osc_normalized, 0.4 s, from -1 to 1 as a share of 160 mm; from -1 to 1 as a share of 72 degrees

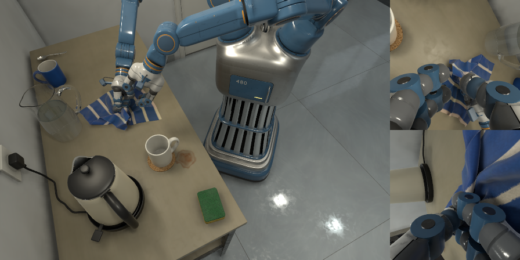R 483 -458 851, 86 20 -47, -45 -10 -88, 0, tips 0 0 113, 17 6 118, -19 6 118. L 523 -321 1000, 37 -45 -81, 4 -86 50, 10, tips 0 17 116, 15 -15 117, -15 -16 118. Camera 951 52 1584, -51 -22 -83, -33 94 -4

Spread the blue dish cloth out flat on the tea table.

[0.000, 0.000, 0.000, 0.000, 0.000, 0.000, 1.00, 0.000, 0.000, 0.000, 0.000, 0.000, 0.000, 0.000, 0.000, 0.000, -0.067, 0.048, 0.003, -0.051, 0.115, 0.166, 0.82, 0.000, 0.000, 0.000, 0.000, 0.000, 0.000, 0.000, 0.000, 0.000]
